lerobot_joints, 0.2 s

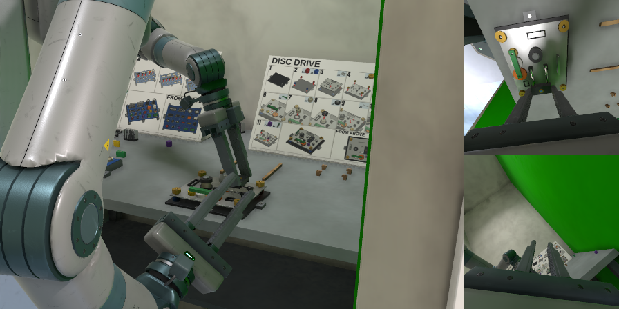R joints -39 37 -36 99 23 74 -148, 221 -216 169, 81 36 46, 59 -43 -69, 30. L joints 45 39 -92 128 31 -73 39, 390 73 66, 20 -28 -94, 81 59 0, 51. Torso joints 928. Base. Camera -197 -957 512, 46 83 -31, 88 -48 1
{"right_j1.pos": -39.4, "right_j2.pos": 36.8, "right_j3.pos": -36.1, "right_j4.pos": 99.1, "right_j5.pos": 23.4, "right_j6.pos": 74.1, "right_j7.pos": -148.4, "right_grip.pos": 24, "left_j1.pos": 45.0, "left_j2.pos": 38.5, "left_j3.pos": -92.3, "left_j4.pos": 128.3, "left_j5.pos": 31.1, "left_j6.pos": -72.9, "left_j7.pos": 39.5, "left_grip.pos": 40, "t1.pos": 928.4, "forward.pos": 0.0, "left.pos": 0.0, "turn_left.pos": 0.0}

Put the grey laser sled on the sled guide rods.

{"right_j1.pos": -39.4, "right_j2.pos": 36.8, "right_j3.pos": -36.1, "right_j4.pos": 99.1, "right_j5.pos": 23.4, "right_j6.pos": 74.1, "right_j7.pos": -148.4, "right_grip.pos": 24, "left_j1.pos": 44.8, "left_j2.pos": 39.1, "left_j3.pos": -92.4, "left_j4.pos": 128.7, "left_j5.pos": 30.7, "left_j6.pos": -72.7, "left_j7.pos": 39.4, "left_grip.pos": 32, "t1.pos": 928.4, "forward.pos": 0.1, "left.pos": 0.1, "turn_left.pos": 0.0}
